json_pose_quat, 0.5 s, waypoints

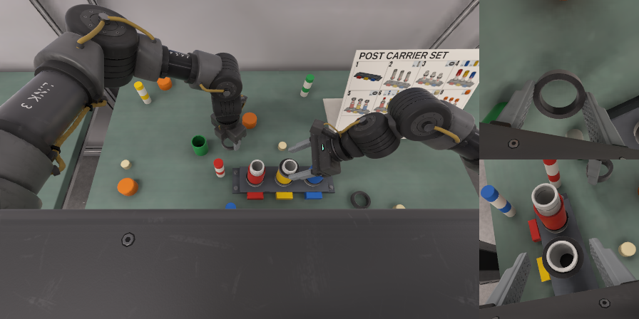R 353 -151 157, 5 61 -79, 100 -8 0, 72. L 483 34 49, 0 0 -100, -70 -71 0, 57. Base. Camera 111 0 712, 41 0 -91, 0 -100 0
{"right": {"position": [0.353, -0.151, 0.157], "rotation": [0.217, -0.697, -0.641, -0.237], "gripper": 0.072}, "left": {"position": [0.483, 0.034, 0.049], "rotation": [0.001, -0.926, 0.378, -0.001], "gripper": 0.057}, "base": [0.000, 0.000, 0.000]}

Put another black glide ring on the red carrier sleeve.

{"right": {"position": [0.323, -0.251, 0.167], "rotation": [0.182, -0.710, -0.651, -0.198], "gripper": 0.085}, "left": {"position": [0.433, 0.004, 0.149], "rotation": [0.000, -0.926, 0.378, -0.001], "gripper": 0.048}, "base": [0.001, 0.000, 0.000]}
